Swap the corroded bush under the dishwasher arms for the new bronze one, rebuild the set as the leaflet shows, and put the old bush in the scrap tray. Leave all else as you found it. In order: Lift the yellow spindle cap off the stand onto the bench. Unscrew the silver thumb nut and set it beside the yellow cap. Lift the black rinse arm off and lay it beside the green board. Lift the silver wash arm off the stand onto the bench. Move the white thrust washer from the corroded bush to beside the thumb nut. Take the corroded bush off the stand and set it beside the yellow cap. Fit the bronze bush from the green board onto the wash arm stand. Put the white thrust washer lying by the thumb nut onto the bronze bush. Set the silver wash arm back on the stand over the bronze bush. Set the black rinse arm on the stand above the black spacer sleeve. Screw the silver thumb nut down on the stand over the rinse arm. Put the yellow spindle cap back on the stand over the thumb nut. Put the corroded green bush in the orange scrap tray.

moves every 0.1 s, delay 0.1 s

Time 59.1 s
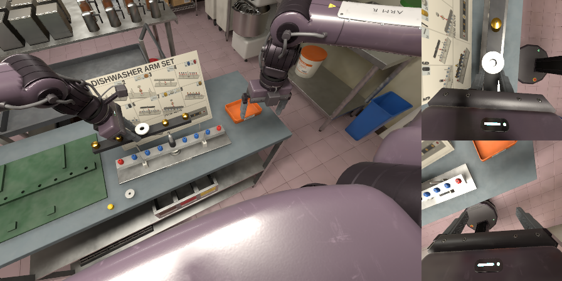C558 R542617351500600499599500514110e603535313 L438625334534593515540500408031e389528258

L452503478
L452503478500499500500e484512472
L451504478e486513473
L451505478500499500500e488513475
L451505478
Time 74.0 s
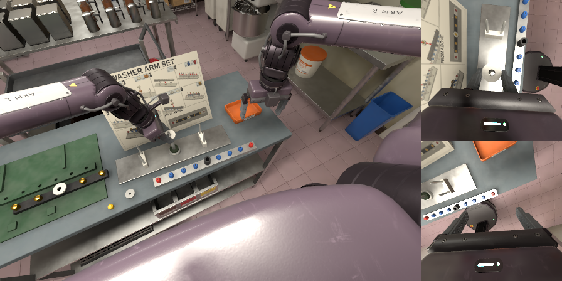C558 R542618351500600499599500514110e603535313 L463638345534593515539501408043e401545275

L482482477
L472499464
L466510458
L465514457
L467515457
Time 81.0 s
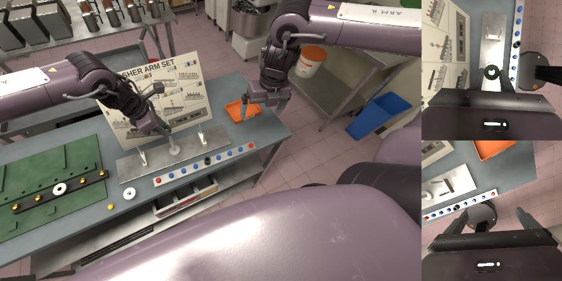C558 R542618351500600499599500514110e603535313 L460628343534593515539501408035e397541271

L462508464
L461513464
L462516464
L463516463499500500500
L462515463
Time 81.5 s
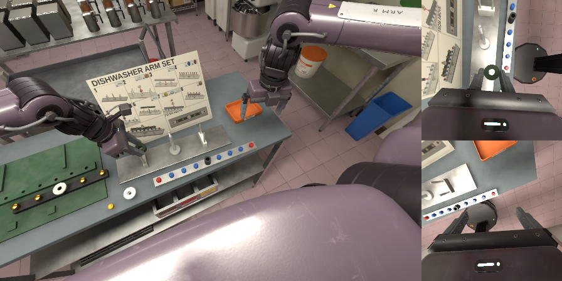C558 R542617351500600499599500514110e603535313 L441632325535593515539501408035e382541252

L462514463
L463514463
L463515464e491503464
L463517465
L464518466
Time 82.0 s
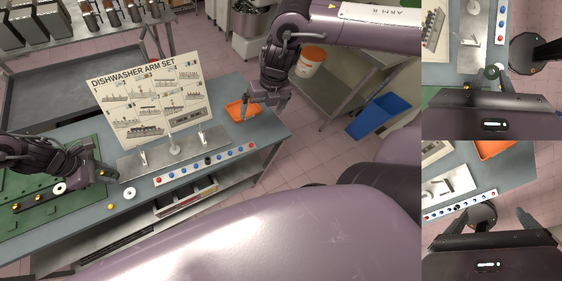C558 R542618351500600499599500514110e603535314 L420641305534593515539500408035e374544230

L465521466e497515467
L466525467e499515472
L467529469e499509481
L473534474
L479539479
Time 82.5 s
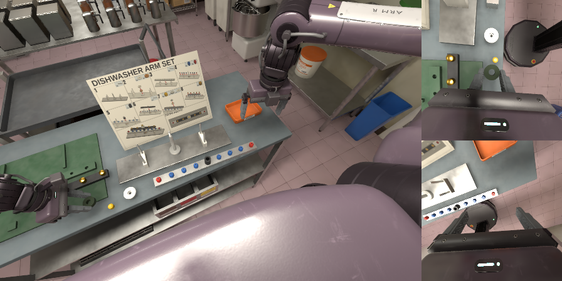C558 R542617352500600499599500514110e603535314 L401654287535593515539500408035e373550213

L487535488e501513506
L495526495
L500515498
L501505499501500500517
L501500499
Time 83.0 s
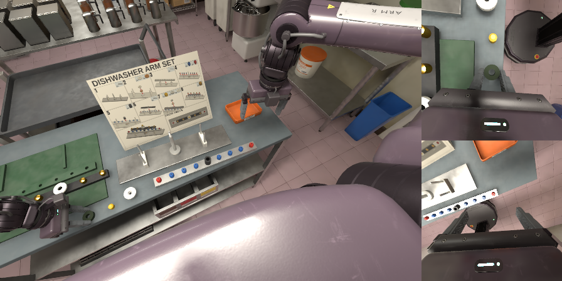C558 R542618352500600499599500514110e603535314 L394671281535593514539500408035e373556214

hold
hold
hold
hold
hold
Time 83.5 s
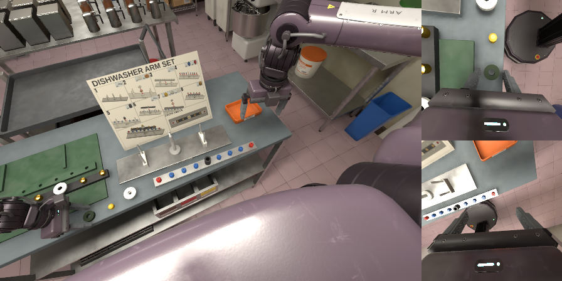C558 R542618352500600499599500514110e603535314 L394672281535593515539500408052e373556214

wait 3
L501500500
hold
L501499499
hold
hold
L498489499500499500500
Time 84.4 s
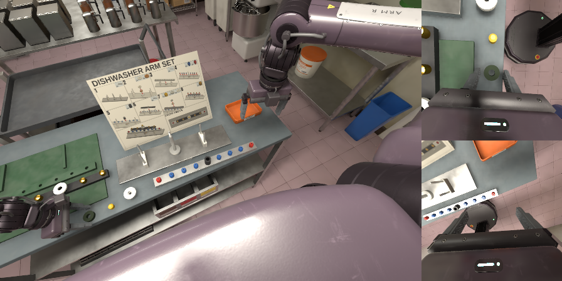C558 R542618352500600499599500514110e603535314 L395672281535593515539500408052e373556214

L493480498500496500500
L480477495500490500500
L466478493500485500500
L458483492500483500500
L456489491500483500500
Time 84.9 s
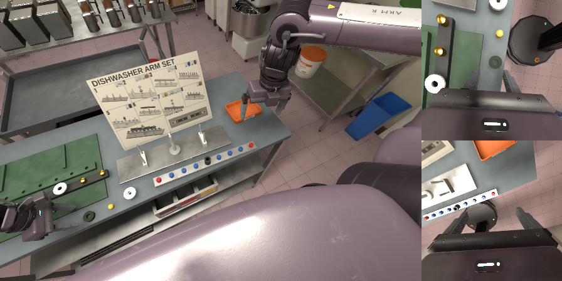C558 R542618352500600499599500514110e603535314 L386662279532593520552500414052e374553205

L456492491500483500500
L456492491500482500500
L456492491499482500500
L455491491500482501500
L455491491500483501500
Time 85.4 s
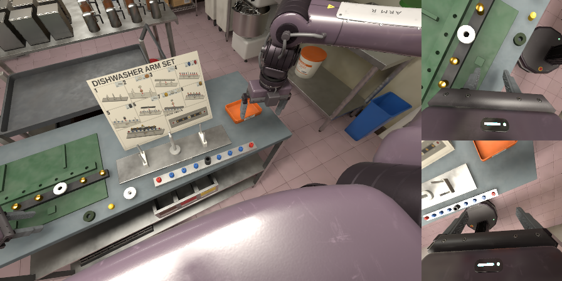C558 R542618352500600499599500514110e603535314 L361657275524593529577500437052e376553198

L455492490500483500500
L455492491500482500500
L454492491500482501500
L455492491500482501500
L456493491500482500500
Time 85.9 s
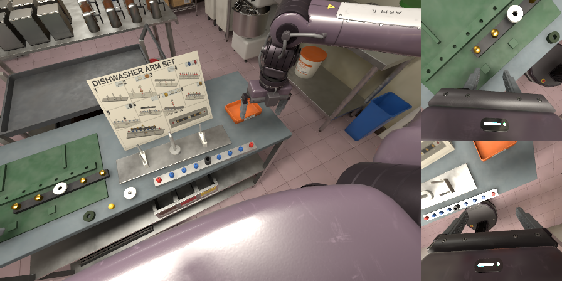C558 R542618352500600500599500514110e603535314 L335653270513593535594500466052e376553199

L457495491500482500500
L459498491500483501500e495499520
L462504491500483501500e498504521
L467510492500484501500e498510522
L480518493499487501500
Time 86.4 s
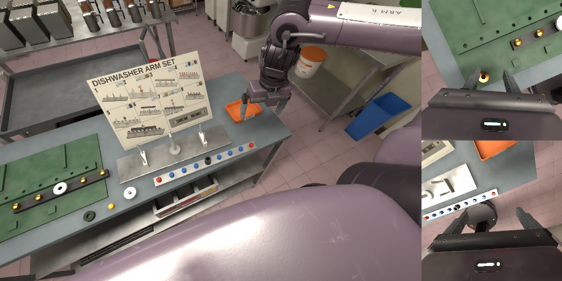C558 R542618352500600500599500514110e603535314 L311652265500593538600500500052e374554208

L491517497500492501500
L498510498
L501502499500499500500
hold
hold
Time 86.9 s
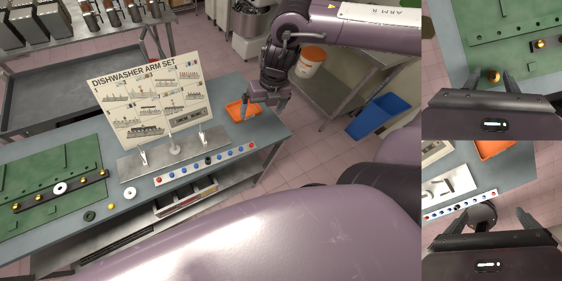C558 R542618352500600500599500514110e604535314 L304659263495593537599500513052e374558213

hold
hold
hold
L502498499
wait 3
L505501494
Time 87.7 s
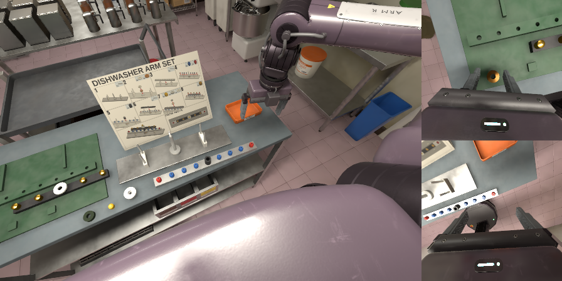C558 R542618352500600500599500514110e603535314 L305659263495593537599500514052e374558213

L507505490
L506513490
L505520493
L503519497
L502514499
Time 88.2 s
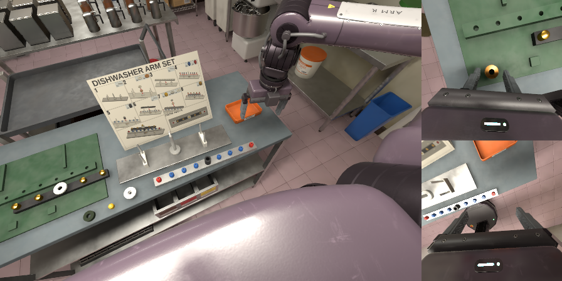C558 R542617352500600500599500514110e603535314 L307665260495593537599500514052e374560211

L502507500
hold
hold
L501498499500500501460
L501499500500500501460
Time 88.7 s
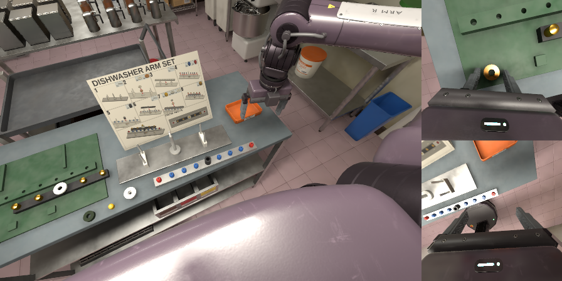C558 R542618352500600500599500514110e603535314 L307669259495593537599500514052e374562213

L501499500500500500460
L502499500500500500460
L502499500500500500465
hold
hold
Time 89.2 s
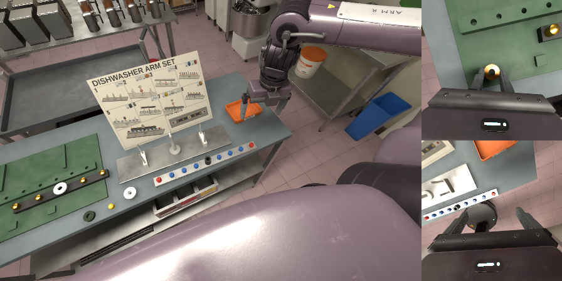C558 R542618352500600500599500514110e603535314 L307669259495593537599500514033e374562213

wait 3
L503488500
L508478503500501500500
L522474510500505500500
L537475518500509500500
L544480523500510500500
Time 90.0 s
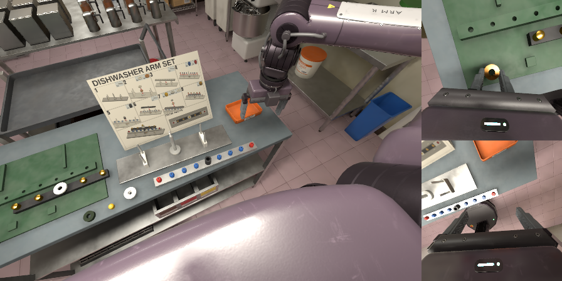C558 R542618352501600499599500514110e604535314 L311662262496593537599500510033e375557207

L546485524500511500500
L547488525500511499500
L547488525501511499500
L547488525501511500500
L547488524500511500500
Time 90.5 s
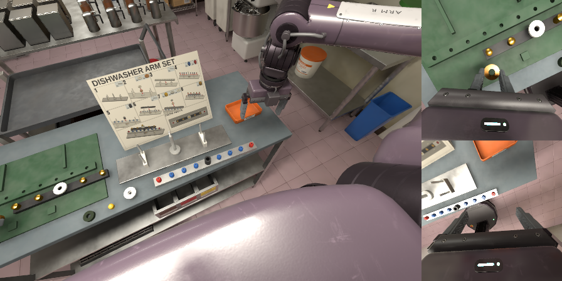C558 R542618352500600499599500514110e603535314 L336654276504593537599500490033e376553198

L548488523500511500500
L548487524500511500500
L547487525500511499500
L547487526500511499500
L547488525500511500500e495497519
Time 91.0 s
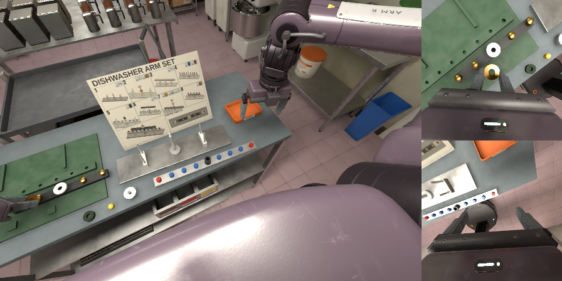C558 R542618352500600500599500514110e603535314 L362648290511593536595500469033e375552199

L546488524500511500500e495494522
L546487524500511500500e496496526
L547487524500511500500
L547488524500511499500
L546488524500511499500
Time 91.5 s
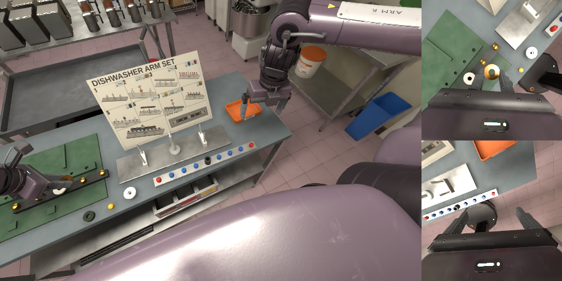C558 R542618352500600499599500514110e603535314 L388641304518593532586500449033e373551211

L546488523500511500500
L546487524501511500500
L546487524501511500500e505493539
L546488524500511500500
L546488523500511500500
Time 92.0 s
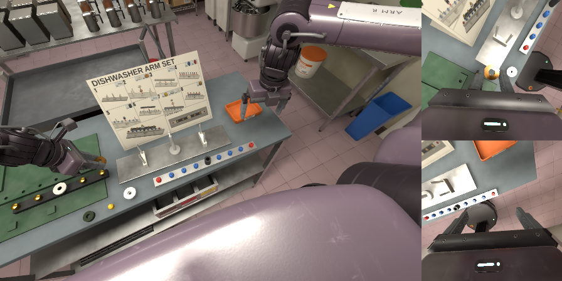C558 R542618351500600499599500514110e603535314 L413635318525593528573500432033e374549230

L546488523500511500500
L546487523501510500500
L546487523501510499500
L545488523500511499500
L545488523500511500500
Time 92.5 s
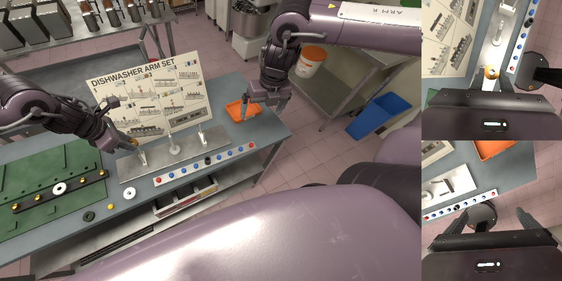C558 R542618351500600499599500514110e603535313 L439629331531593522558500418033e382546253

L546490523501511500500
L543495522501511500500
L532506516501508500500e528499528
L519515509500504500500e519505518
L507517503e511508510
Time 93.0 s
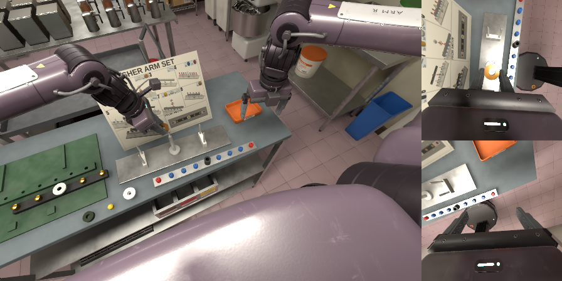C558 R542618351500600499599500514110e603535313 L462627343534593515540500409033e397545272

L501513499e503508504
L498505499501500500500
L499502498
hold
L500499498
